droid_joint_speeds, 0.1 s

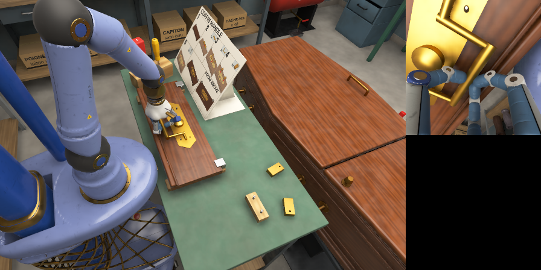R joints -30 7 4 141 -1 31 -145, 291 156 51, 0 0 -100, -100 0 0, 7, tips 0 -20 133, 5 6 133, -5 6 133. Torso joints 530. Base. Camera 187 -467 809, 25 56 -79, 92 -38 2

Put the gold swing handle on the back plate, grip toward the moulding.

[0.01, 0.05, 0.00, -0.01, -0.01, -0.03, -0.01, 0.94, 0.000, 0.000, 0.000, 0.000, 0.000, 0.000, 0.000, 0.000, 0.000, 0.000, 0.000, 0.000, 0.00]
